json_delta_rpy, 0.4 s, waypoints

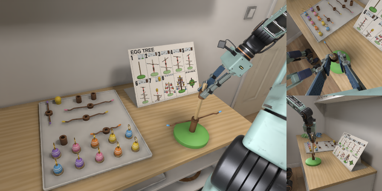R 411 -261 1006, 22 48 -85, 91 -42 0, 25. Base. Camera -60 279 1424, 72 -41 -57, -45 -89 7

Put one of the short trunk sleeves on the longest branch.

{"arm": {"position": {"x": -0.1, "y": -0.2, "z": -79.9}, "rotation": {"roll": -0.4, "pitch": -0.1, "yaw": -0.1}, "grip": 0.10}, "base": {"forward": -0.1, "left": 0.0, "turn_left": 0.0}}
